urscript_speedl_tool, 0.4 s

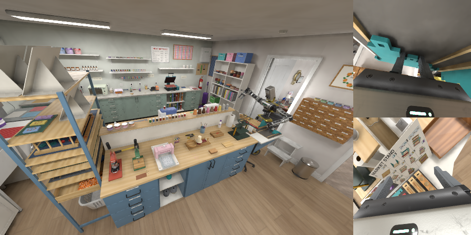R 1317 768 2259, -50 87 -3, 14 11 98, 110. L 1767 1173 1730, 61 74 27, -41 0 91, 36. Base. Camera 1199, 2 49 87, 100 -5 0

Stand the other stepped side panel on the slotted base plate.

speedl(in_tool([0.000, 0.000, 0.000, 0.00, 0.00, 0.00]), a=5) # right
rq_move(0) # right
speedl(in_tool([-0.001, 0.000, -0.001, 0.00, 0.00, 0.00]), a=5) # left
rq_move(255) # left
set_base([0.000, 0.000, 0.000])
